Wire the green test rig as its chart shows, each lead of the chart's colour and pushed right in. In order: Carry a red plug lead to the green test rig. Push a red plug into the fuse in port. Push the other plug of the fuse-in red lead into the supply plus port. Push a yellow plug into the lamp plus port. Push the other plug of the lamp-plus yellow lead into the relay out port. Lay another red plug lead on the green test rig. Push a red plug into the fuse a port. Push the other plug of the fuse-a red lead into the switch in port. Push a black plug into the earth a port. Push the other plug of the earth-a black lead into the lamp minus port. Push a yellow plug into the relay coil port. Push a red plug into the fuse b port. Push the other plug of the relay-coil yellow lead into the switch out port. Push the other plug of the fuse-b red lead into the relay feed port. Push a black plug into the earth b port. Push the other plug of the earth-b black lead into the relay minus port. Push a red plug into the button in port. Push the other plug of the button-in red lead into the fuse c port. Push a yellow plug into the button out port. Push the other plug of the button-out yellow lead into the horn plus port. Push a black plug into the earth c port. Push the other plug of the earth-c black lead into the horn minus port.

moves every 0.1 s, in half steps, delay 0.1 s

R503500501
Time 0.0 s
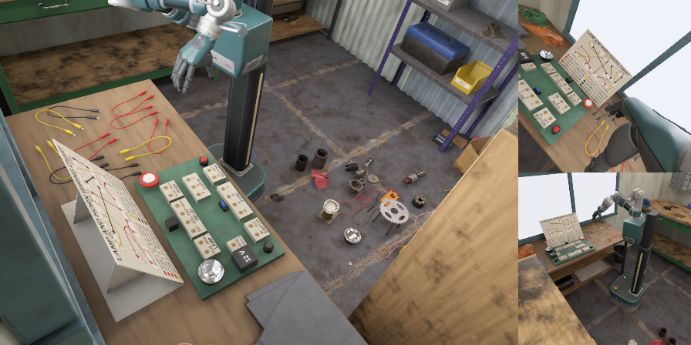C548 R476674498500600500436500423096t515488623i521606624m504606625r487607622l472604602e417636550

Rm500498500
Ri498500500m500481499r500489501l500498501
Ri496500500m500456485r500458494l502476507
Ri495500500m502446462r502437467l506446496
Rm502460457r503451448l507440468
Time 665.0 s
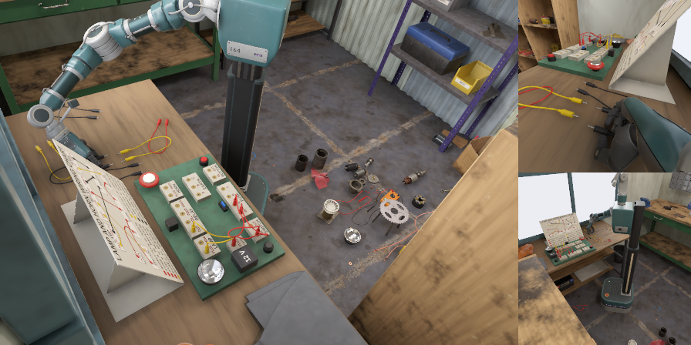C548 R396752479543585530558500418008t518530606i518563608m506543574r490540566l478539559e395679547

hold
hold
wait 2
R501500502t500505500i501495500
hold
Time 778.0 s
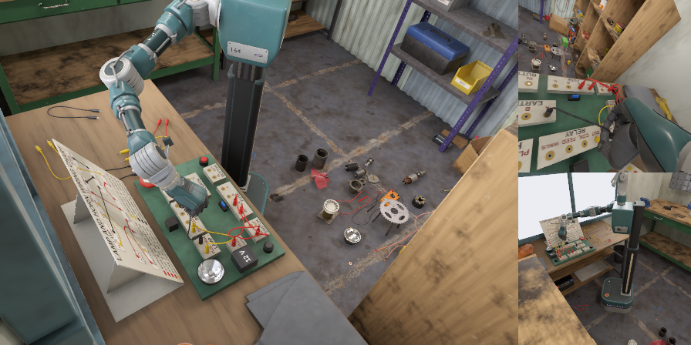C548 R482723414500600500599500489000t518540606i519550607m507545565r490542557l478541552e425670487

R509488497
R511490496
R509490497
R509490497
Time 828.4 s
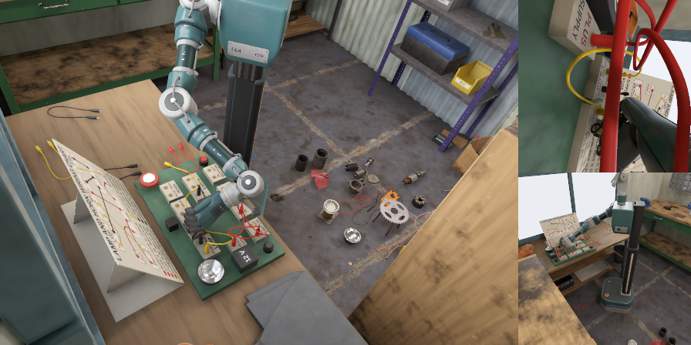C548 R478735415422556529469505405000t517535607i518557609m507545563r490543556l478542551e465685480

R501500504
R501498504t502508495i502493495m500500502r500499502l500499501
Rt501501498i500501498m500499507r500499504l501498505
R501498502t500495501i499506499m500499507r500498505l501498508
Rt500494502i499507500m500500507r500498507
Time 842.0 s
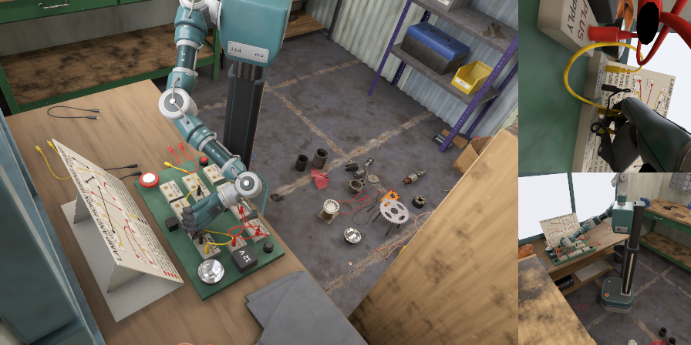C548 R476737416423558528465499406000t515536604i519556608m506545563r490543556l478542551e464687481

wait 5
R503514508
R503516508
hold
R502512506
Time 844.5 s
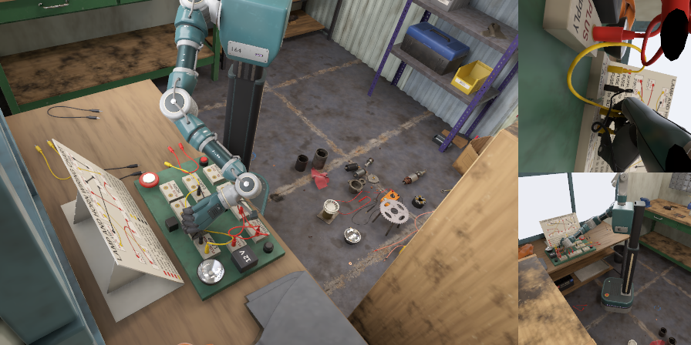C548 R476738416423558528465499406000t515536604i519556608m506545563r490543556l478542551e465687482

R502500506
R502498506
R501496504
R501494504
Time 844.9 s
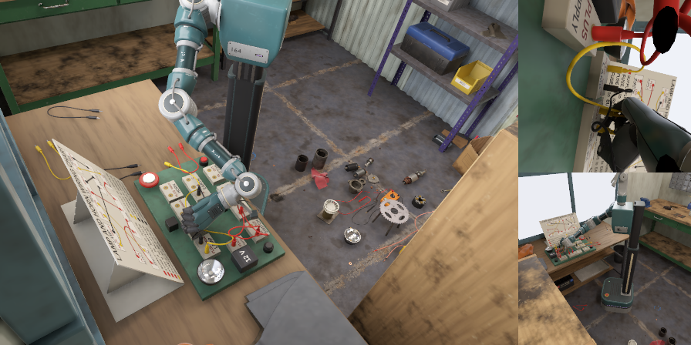C548 R476738416423558529465500406000t516536605i519556608m506545563r490543556l478542551e464687482

hold
hold
R503496501
hold
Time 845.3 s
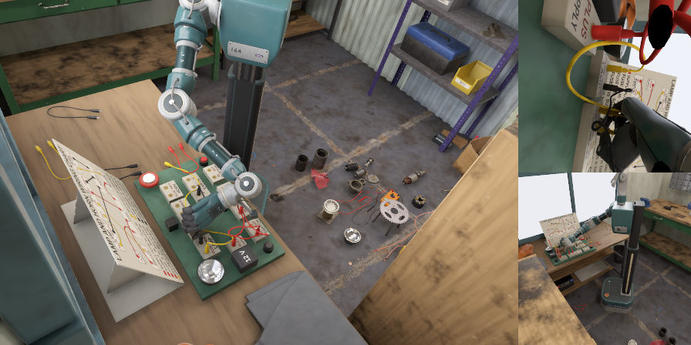C548 R476737416423557529465500406000t517536605i519556608m506545563r490543556l478542551e464687482

hold
hold
hold
R503494501
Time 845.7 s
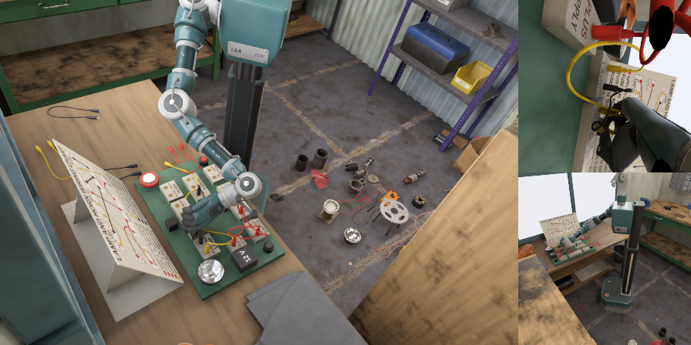C548 R476737416423557529465500406000t517535605i519556608m506545563r490543556l478542551e464687481

hold
hold
hold
hold
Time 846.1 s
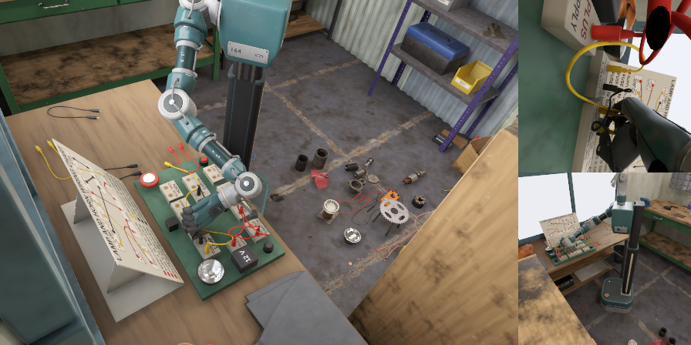C548 R476737416423557529465500406000t517535605i519556608m506545563r490543556l478542551e464687481

R503494501
R503492503
hold
hold
hold
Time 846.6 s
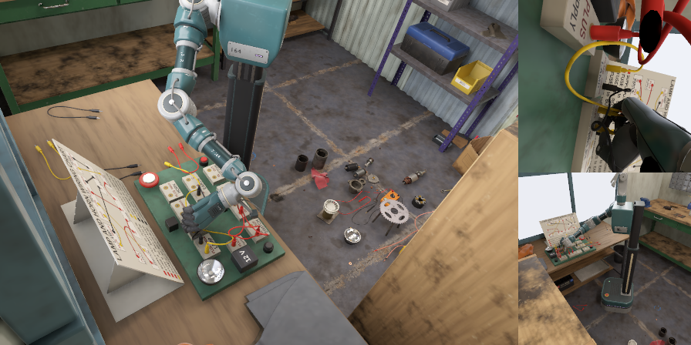C548 R476737416423557529465500406000t518535605i519556608m506545563r490543556l478542551e464687481

R503494501
hold
hold
hold
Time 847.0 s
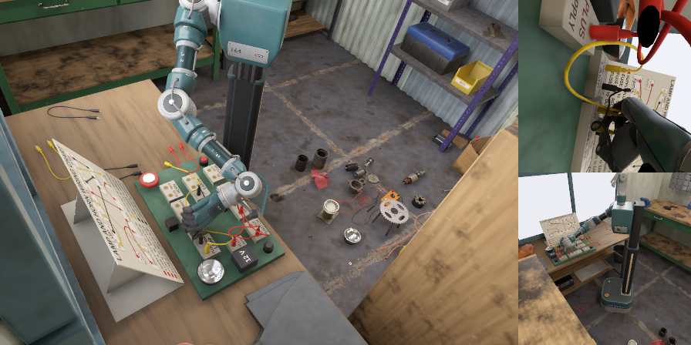C548 R476737416423557529465500406000t518535605i519556608m506545563r490543556l478542551e464687481

hold
hold
hold
hold
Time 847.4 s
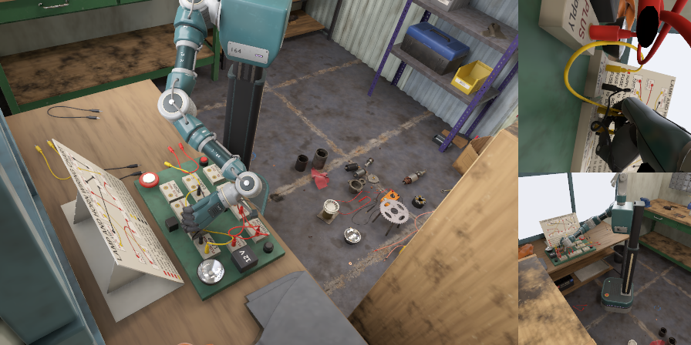C548 R476737416423557529465500406000t518535605i519556608m506545563r490543556l478542551e464687481

Rt501514493i502485491
R503498501t501508496i501492494m500499504r500499502l501499502
Rt500499501i500503498m500498508r500498506l501499503
Rt500495501i499508499m500500507r500498509l500498505
Rt499495501i498508500m500500506l500499503
Rt499495501m500500505r500500504
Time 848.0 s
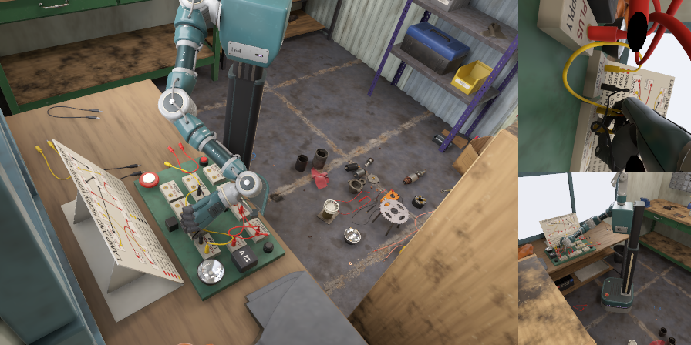C548 R476736416423557529465500406005t518532607i519561607m506544570r490540563l478540555e464687481

Rt499499500i499501501l500500502
Rt500500499i500499500
Rt500501499m500501501
Rm500501501l501500502
R499502504
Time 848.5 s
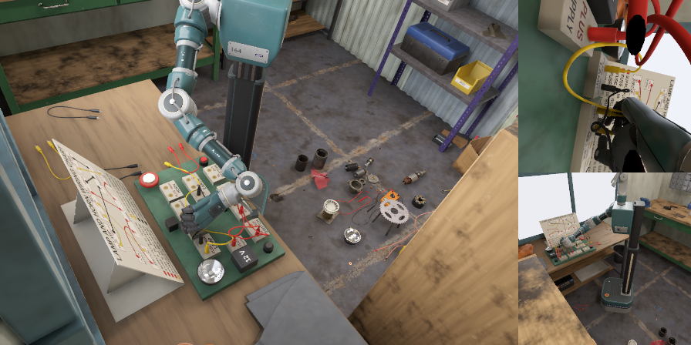C548 R476736416423557529465500406009t517530606i518564608m506543574r490540566l478540558e464687481

hold
R499502503m500500501
Rl500499500
Rm500500502
hold
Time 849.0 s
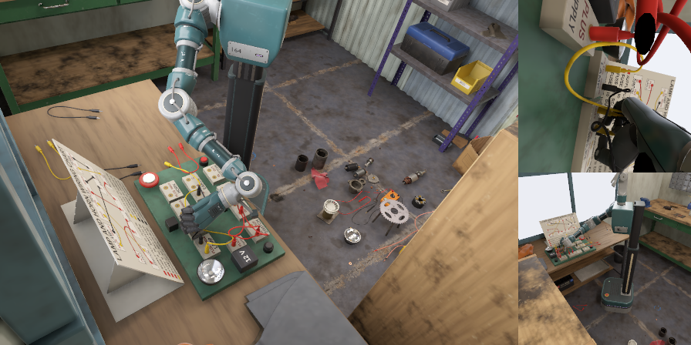C548 R476737416423557529465500406008t517530606i518564608m506544574r490540566l479539559e464687481

hold
R503494503
R505484502
R508470499
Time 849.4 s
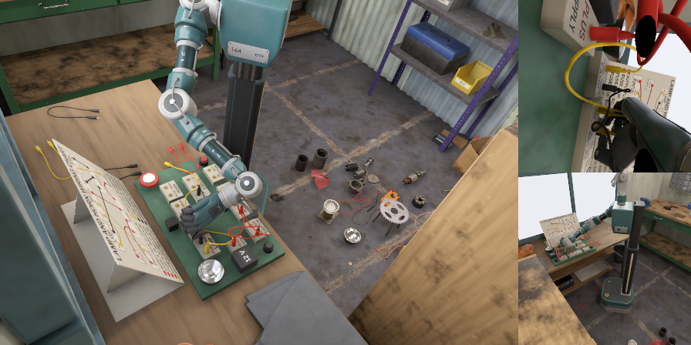C548 R476737416423557529465500406008t517530606i518564608m506544575r490540566l479539559e464687481

R509460497m500500499e497478486
R511456496e498468482
R511456494e497464480
R509454497499498498500
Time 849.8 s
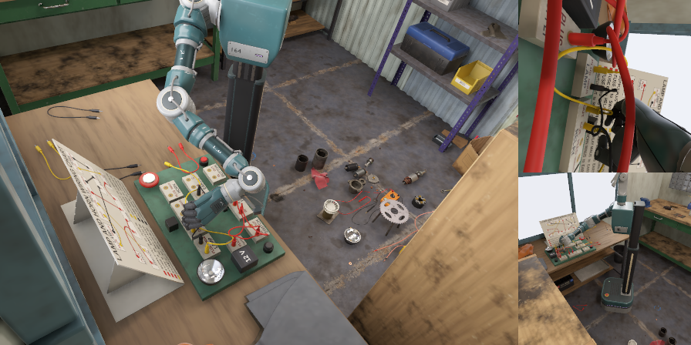C548 R478730415423557529465500406008t517530606i518564608m506544575r490540566l479539559e463683479

R506456500499496496500
R503470503
hold
hold
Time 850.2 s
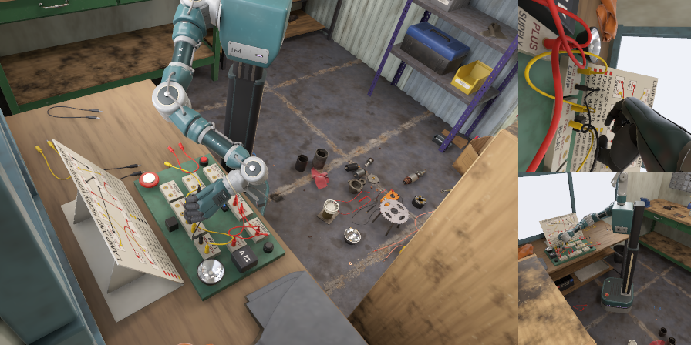C548 R479722415424559527467500406008t517530606i518564608m506543574r490540566l479539559e461679477

hold
hold
hold
R503498501
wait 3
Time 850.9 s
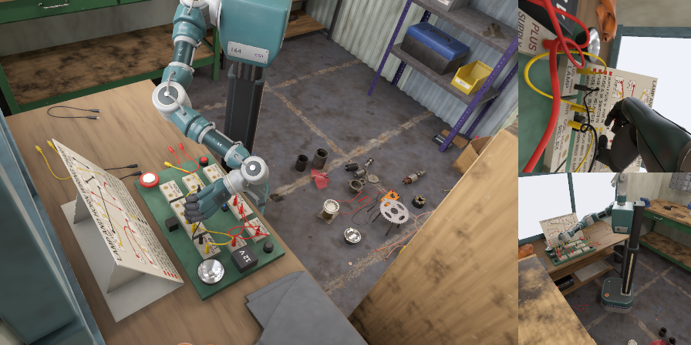C548 R479722415424559527467500406008t517530606i518564608m506543574r490540566l479539559e461679477

R501482504499496496500
R501464508498492494500
R499452511497490492500e461478496
R498456513497490492500e459460491
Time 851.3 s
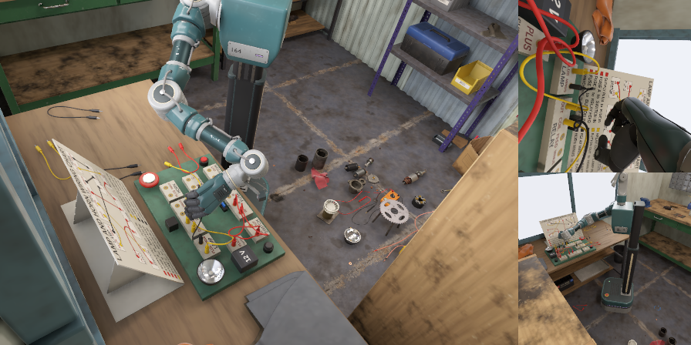C548 R479717415424561524470500405008t517530606i518564608m506543574r490540566l479539559e458678477

R499464511497492492500e466458488
R499476509
R502488506499498498500
R503494503e497490497
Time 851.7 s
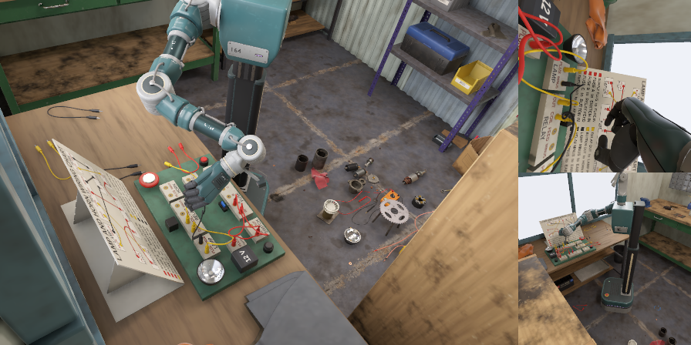C548 R479711417426565519475500403008t517530606i518564608m506543574r490540566l479539559e451671475

hold
hold
hold
R502496506501496497500i500501500
R502494512502490493500
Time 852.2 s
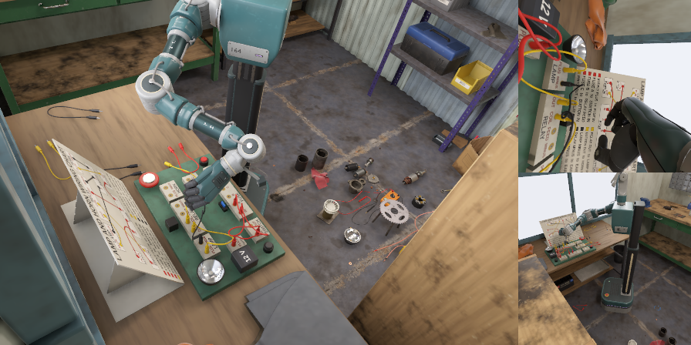C548 R479711417426565518475500403008t517530606i518564608m506543574r490540566l479539559e450670475

R503492520502482489500
R503490528503476484500
R503488533504472480500
R503488535503470478500
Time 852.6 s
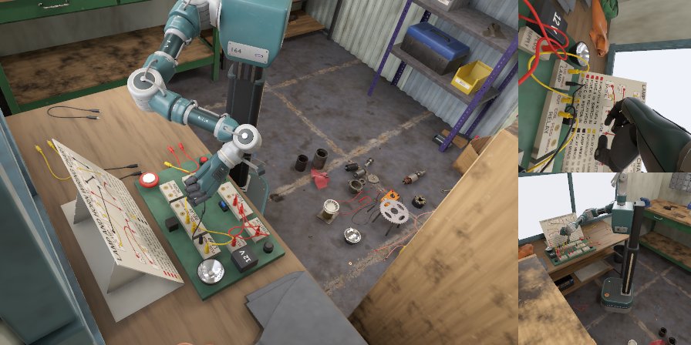C548 R479709421430571510489503401009t517530606i518565608m506543574r490540566l479539559e440670479

R502492537503470478500
R503494539504470480500
R502494542504470480500
R502494542503468478500
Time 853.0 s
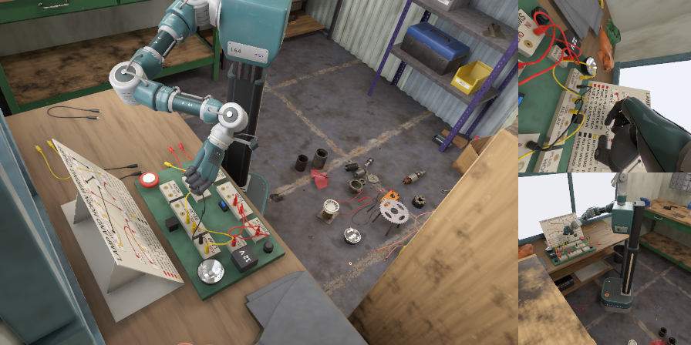C548 R480708427440580499509505401009t517530606i518565608m506543574r490540566l479539559e430671484

R500496544505468477500
R498496545505468477500
R497496546503468478500e435490556
R494496544503470478500
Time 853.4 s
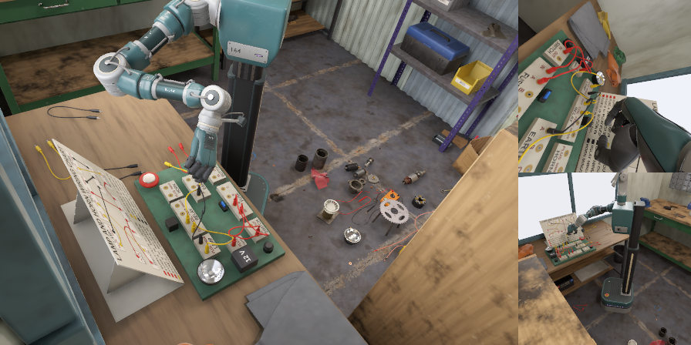C548 R480708435455588489532504405009t517530606i518565608m506543574r490540566l479539559e417671494

R496496544508470480500
R496498544513470481500
R495500542515470482500
R496504544518472483500
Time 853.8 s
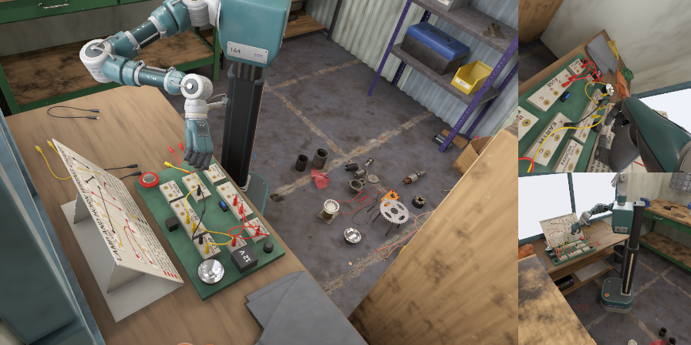C548 R479707445473595485555503416009t517530606i518565608m506543574r490540566l479539559e403668508

R496504544519472483500
R495504546522472484500
R493506547522472484500
R491508549522472484500
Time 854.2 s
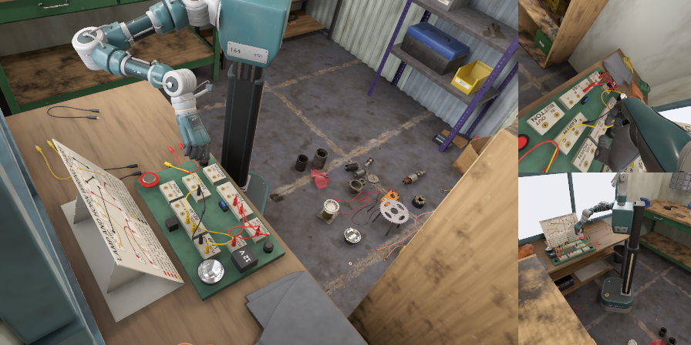C548 R478708455486599495571506430009t517530606i518565608m506543574r490540566l479539559e397664517

R490508552522472484500
R488508553520472485500
R486512553520472485500
R485514556522470484500
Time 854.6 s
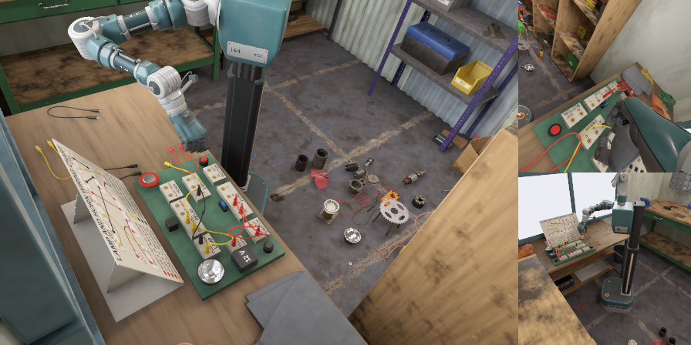C548 R476710465497600507584507447009t517530606i518565608m506543574r490540566l479539559e393662525

R485514556522470484500
R485516556522472484500
R488518557522472484500e493496523
R486520558521470487500
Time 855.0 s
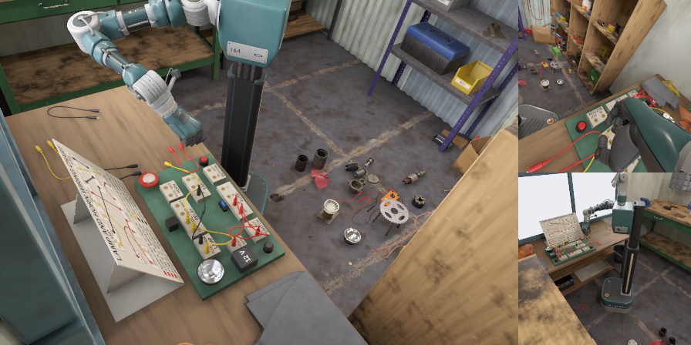C548 R473713476504598521593504464009t517530606i518565608m506543574r490540566l479539559e391662530

R483526563520468491500
R478536571520468497500
R471546575519466500500
R466556575519466500500
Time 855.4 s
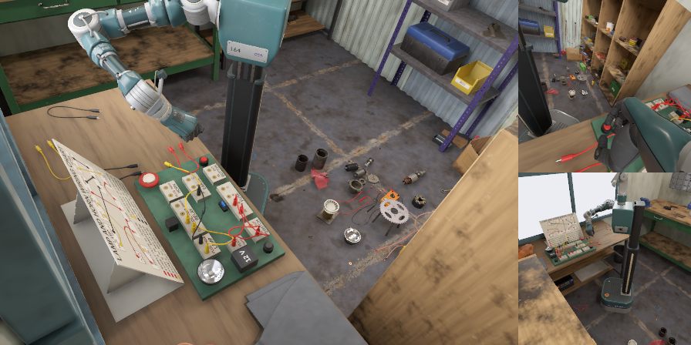C548 R469718489505593536599501485009t517530606i518565608m506543574r490540566l479539559e391663533

R473566562519466500500
R482574546517468501500
R493578523511476501500
R499578509506486500500
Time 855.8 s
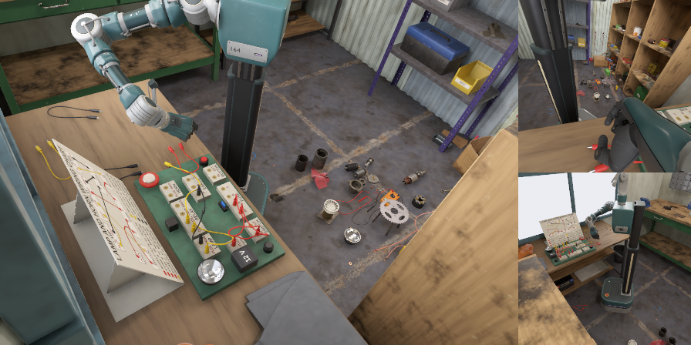C548 R463731502495588547600500509009t517530606i518565608m506543574r490540566l479539559e392667534

R503566503
R503550501
R503526501
R503508501
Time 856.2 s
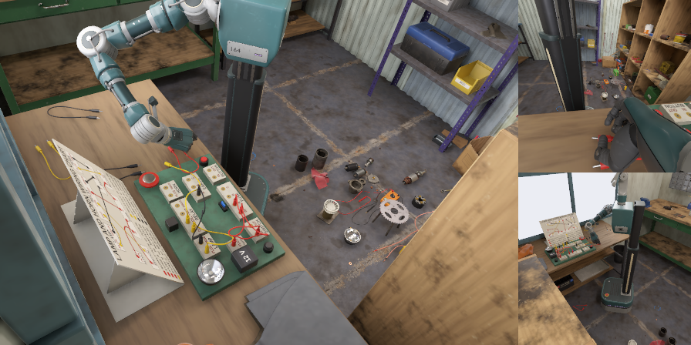C548 R463746503493586550599500515009t517530606i518565608m506543574r490540566l479539559e396675531

hold
hold
hold
R501502502e499494496
R501506502
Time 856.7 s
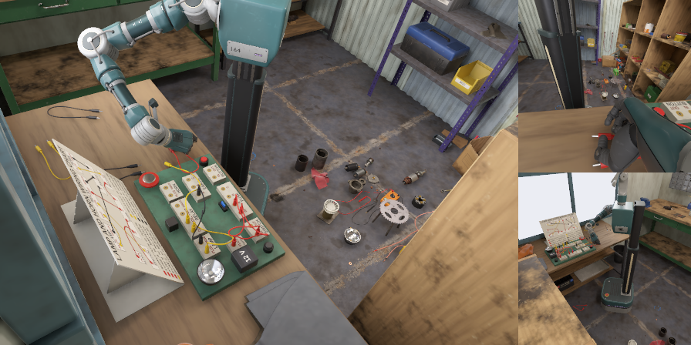C548 R463746503493587549599500515009t517530606i518565608m506543574r490540566l479539559e396675531

R501510504
R501512504
R499512504500498500500
R501512502
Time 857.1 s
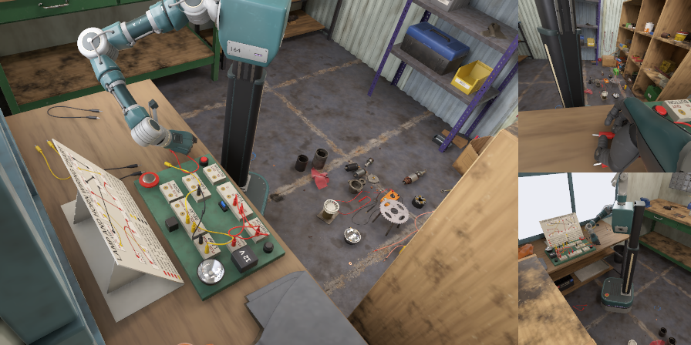C548 R462748504493587549599500515009t517530606i518565608m506543574r490540566l479539559e396675530

R503512501501498502500
R503510501499498503500
R503500501500500500500t500499500
R501498502
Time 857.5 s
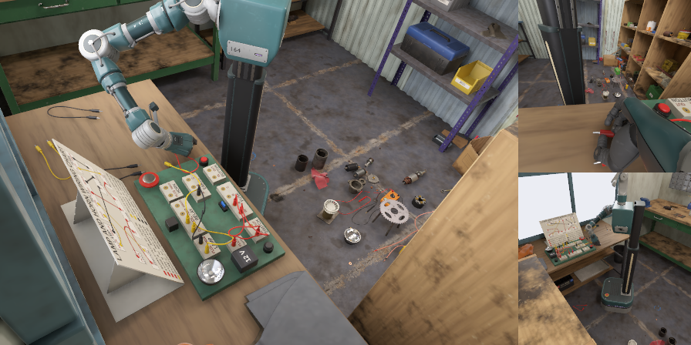C548 R462750504491587549599501516009t519530606i518565608m506543574r490540566l479539559e397676530

Rt499499501
Rt499500501
hold
hold
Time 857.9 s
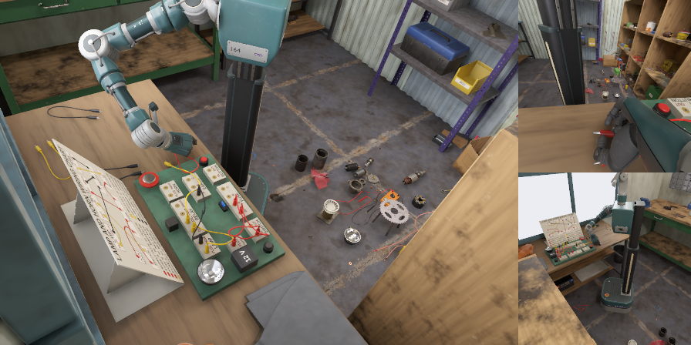C548 R462750504492586550599500516009t518530607i518565608m506543574r490540566l479539559e397676530

Rt499500500
hold
R501500504498498501500
hold
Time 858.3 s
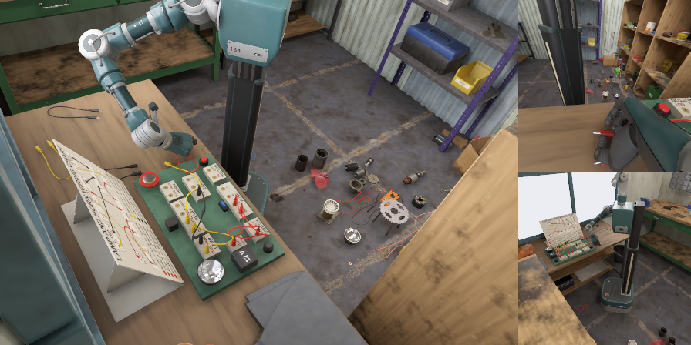C548 R462750504492586550599500516009t518530607i518565608m506543574r490540566l479539559e397676530

R501502502500500500500t499500499
R501502502t499500499
hold
hold
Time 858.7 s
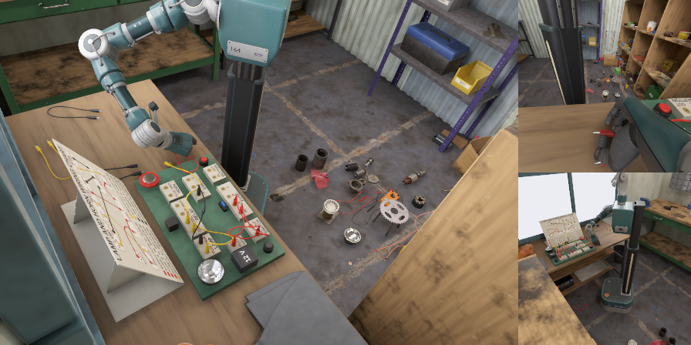C548 R462750504492587549599500516009t518530606i518565608m506543574r490540566l479539559e396676530

R501502504
hold
R501504502
Rt499499501
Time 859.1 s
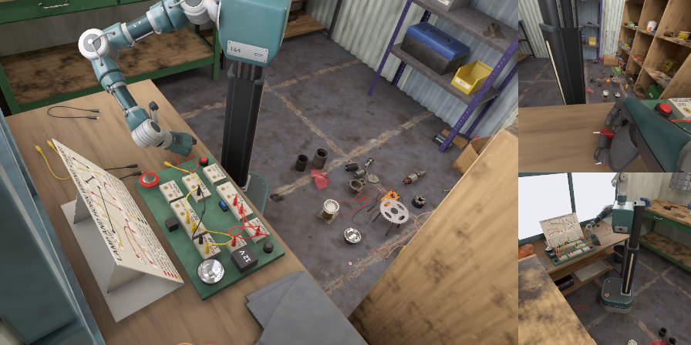C548 R462750504491587549599501516009t518530606i518565608m506543574r490540566l479539559e396676530

R503500501500500500500t498499501
hold
R501500502
Rt498499500
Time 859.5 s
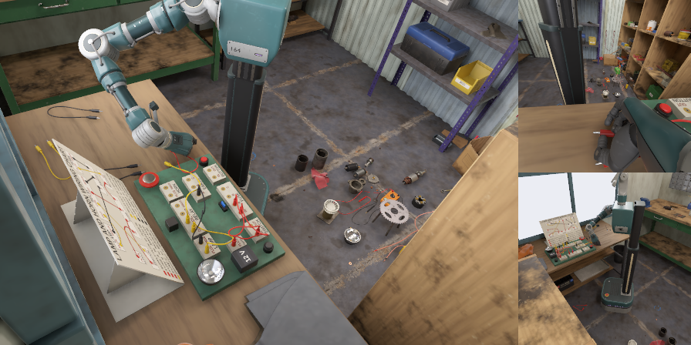C548 R462750504491587549599501516009t517530606i518565608m506543574r490540566l479539559e396676530

hold
hold
hold
hold
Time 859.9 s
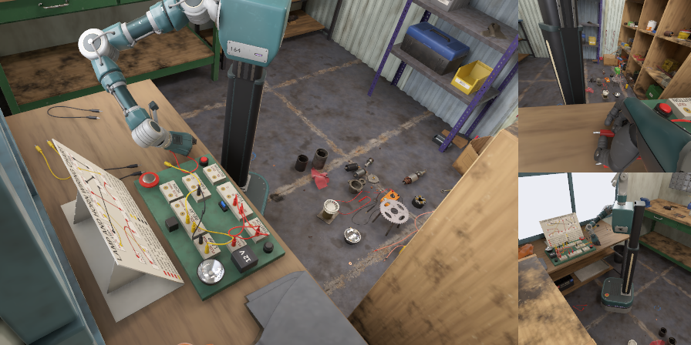C548 R462750504491587549599501516010t517529606i518565608m506543574r490540566l479539559e396675530

R499500503t499500500
R498500505501498497500
R498502507
R500502506502498499500
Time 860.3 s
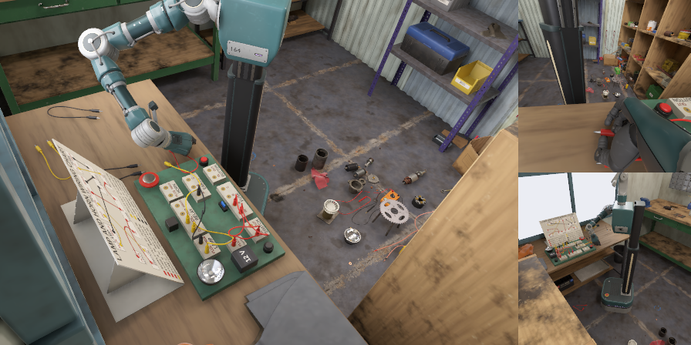C548 R461750505491587549599500517010t517529606i518565608m506543574r490540566l479539559e396675531

R501504504
R501504502t501500500
R501504502
hold
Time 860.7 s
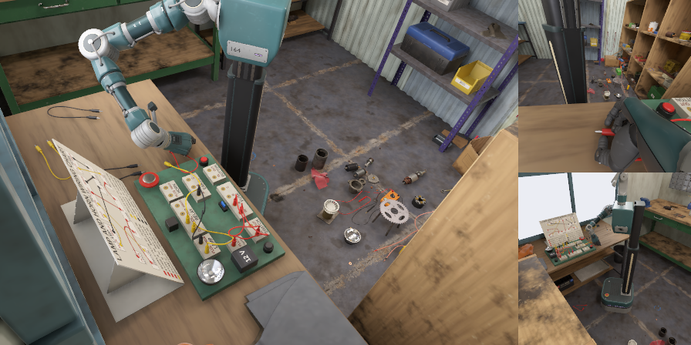C548 R461751505491586550598500518010t517529606i518565608m506543574r490540566l479539559e396676531

hold
hold
R504502499500496500500
R505500496500492500500
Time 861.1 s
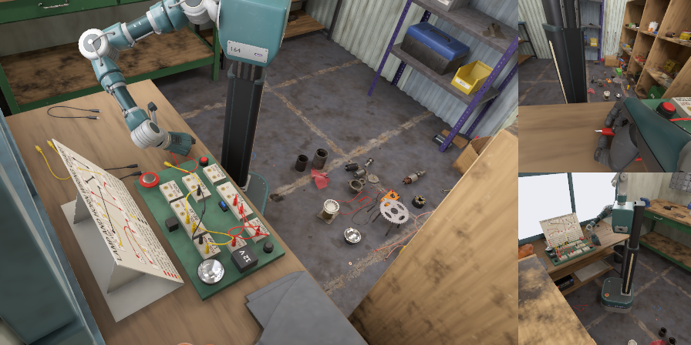C548 R461751505491586550598500518009t517529606i518565608m506543574r490540566l479539559e397676530

R509500495500488500500
R509500495500486500500
R511500494500486500500
R508500493498486501500
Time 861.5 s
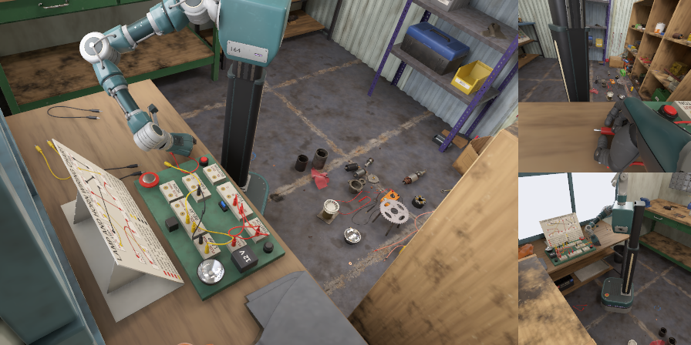C548 R462751504488586549597499525010t517529606i518565608m506543574r490540566l479539559e398677528

R508500493498486501500
R506498492501488502500l500501501
R504498494501492502500
R503500497500496500500
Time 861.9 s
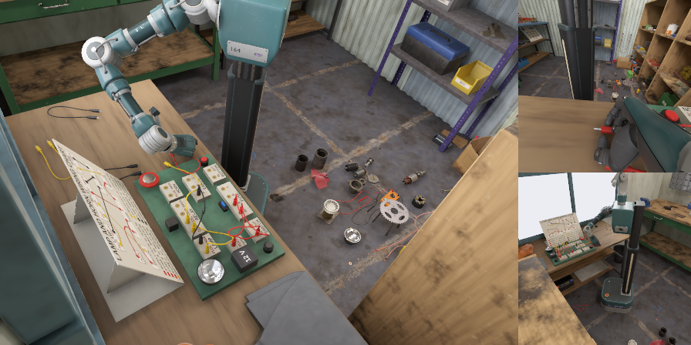C548 R463751502483586547594500534010t517529606i518565608m506543574r490540566l479539560e401679523

Rl501500500
hold
hold
hold
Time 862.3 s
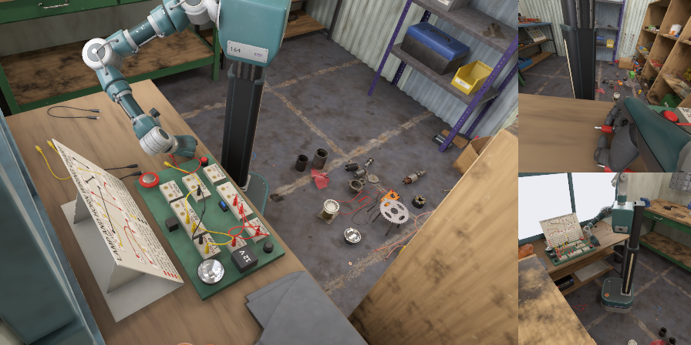C548 R463751502483587547594500535010t517529606i518565608m506543574r490540566l479539560e401679523

R505498502496500499500
R508494504490498497500
R508494504488498496500
R509496501488498496500
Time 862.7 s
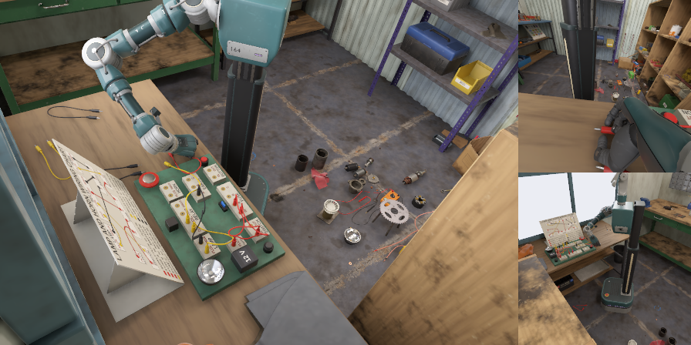C548 R464751502483589543593500536010t517529606i518565608m506543574r490540566l479539560e400678525

R508498499490496497500
R509498495495494498500
R508500491497494499500
R508502491500494500500
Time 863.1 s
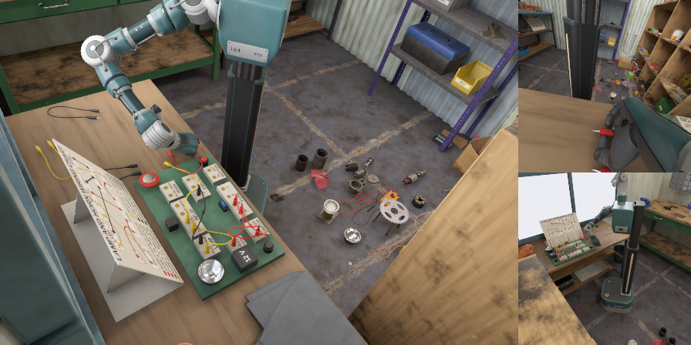C548 R465750502484591538592500538010t517529606i518565608m506543574r490540566l479539560e399678525

R506502494501494502500
hold
hold
R503500501l499500500
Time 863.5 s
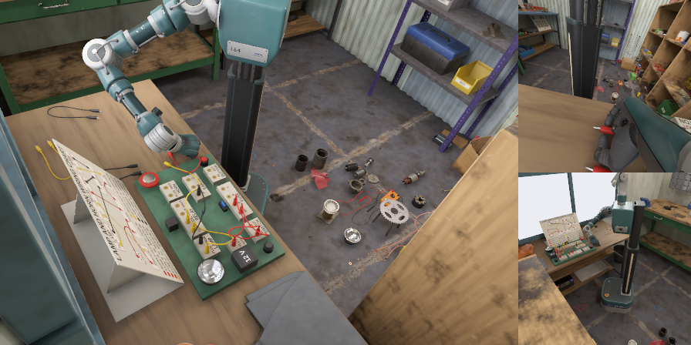C548 R465751500483591537591500542010t517529606i518565608m506543574r490540566l479539560e401679523

hold
hold
R503500501500500500500
hold
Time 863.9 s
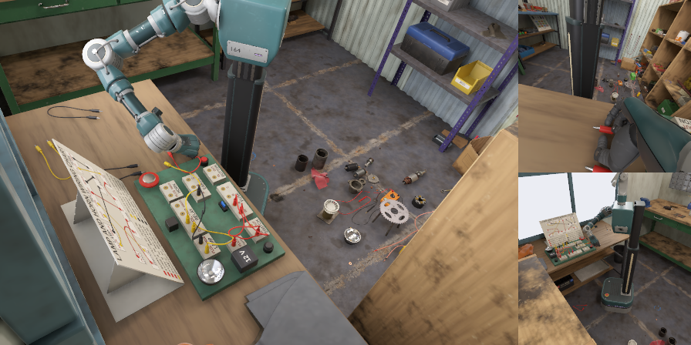C548 R465751500483591537591500542010t517529606i518565608m506543574r490540566l478539560e401679523

Rl501500500
hold
R503502501
R502502499
R502502499
hold
